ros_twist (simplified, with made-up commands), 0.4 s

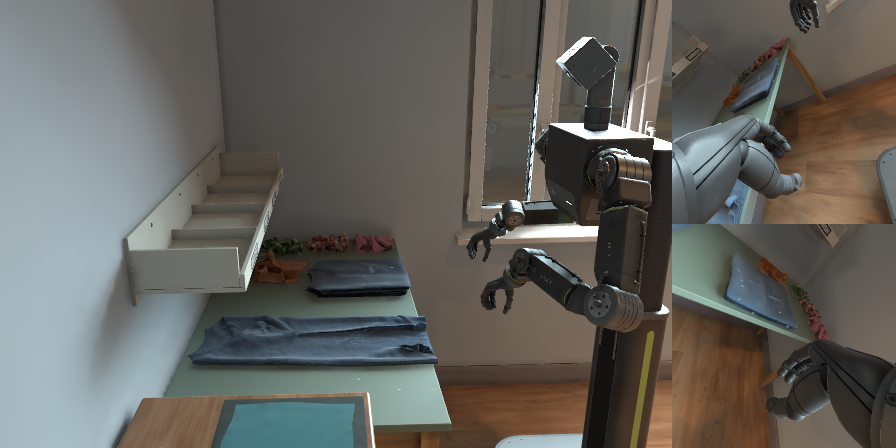R 240 -378 107, 4 -2 -100, 82 -57 5, 29, tips 13 18 105, 17 60 106, 3 60 105, -10 61 102, -23 63 92. L 274 1 99, 1 1 -100, -57 82 0, 30, tips 13 -18 104, 18 -61 105, 3 -61 106, -10 -61 102, -23 -63 92. Base. Camera 752 1542 867, -1 -95 -31, -100 2 -2

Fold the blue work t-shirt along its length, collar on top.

right_twist: {linear: {x: 0.141, y: 0.148, z: -0.020}, angular: {x: 0.02, y: 0.07, z: 0.43}}
right_gripper: {position: 0.030}
right_thumb: {thumb_x: 0.000, thumb_y: 0.000, thumb_z: 0.000}
right_index: {index_x: 0.000, index_y: 0.000, index_z: 0.000}
right_middle: {middle_x: 0.000, middle_y: 0.000, middle_z: 0.000}
right_ring: {ring_x: 0.000, ring_y: 0.000, ring_z: 0.000}
right_little: {little_x: 0.000, little_y: 0.000, little_z: 0.000}
left_twist: {linear: {x: 0.102, y: 0.096, z: -0.012}, angular: {x: -0.02, y: 0.04, z: 0.43}}
left_gripper: {position: 0.030}
left_thumb: {thumb_x: 0.000, thumb_y: 0.000, thumb_z: 0.000}
left_index: {index_x: 0.000, index_y: 0.000, index_z: 0.000}
left_middle: {middle_x: 0.000, middle_y: 0.000, middle_z: 0.000}
left_ring: {ring_x: 0.000, ring_y: 0.000, ring_z: 0.000}
left_little: {little_x: 0.000, little_y: 0.000, little_z: 0.000}
cmd_vel: {linear: {x: 0.000, y: 0.000}, angular: {z: 0.000}}
